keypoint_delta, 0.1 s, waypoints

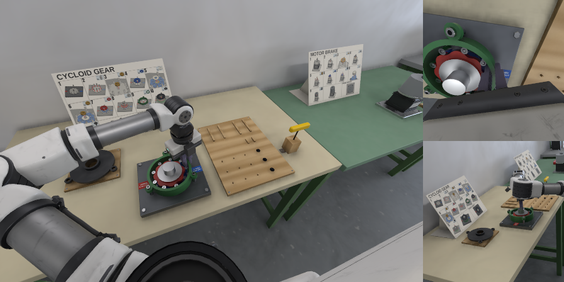R -90 498 382, 0 100 0, 76 0 65, 10. Base. Camera 536, 0 72 70, 100 0 0

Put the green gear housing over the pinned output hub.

R501501501494500494502500501 B500499500
